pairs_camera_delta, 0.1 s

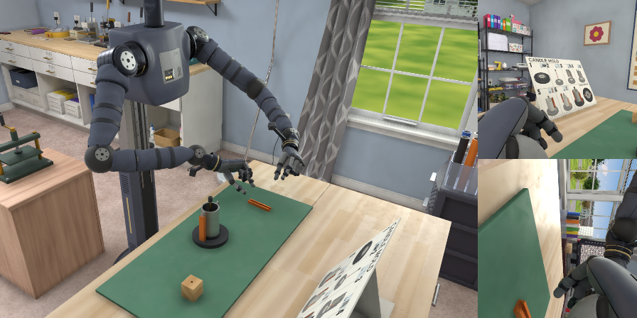R 32 102 1413, 63 77 -10, 60 -41 69, 21, tips 15 21 124, 15 72 126, 6 43 74, -10 40 66, -22 39 60. L 144 60 1367, -48 82 -31, -48 5 88, 14, tips 15 -26 124, 15 -67 126, 6 -44 74, -10 -40 66, -21 -39 60. Base. Camera 814, 3 -88 -47

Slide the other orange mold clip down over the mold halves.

R: position x=+5 y=+24 z=+4 grip=-1 thumb thumb_x=+0 thumb_y=+0 thumb_z=+0 index index_x=+0 index_y=+0 index_z=+0 middle middle_x=+0 middle_y=+0 middle_z=+0 ring ring_x=+0 ring_y=+1 ring_z=-1 little little_x=+0 little_y=+0 little_z=+0 | L: position x=+0 y=+0 z=+0 grip=+1 thumb thumb_x=+0 thumb_y=+0 thumb_z=+0 index index_x=+0 index_y=+0 index_z=+0 middle middle_x=+0 middle_y=+0 middle_z=+0 ring ring_x=+0 ring_y=+0 ring_z=+0 little little_x=+1 little_y=+0 little_z=-1 | base forward=+0 left=+0 turn_left=+0.0
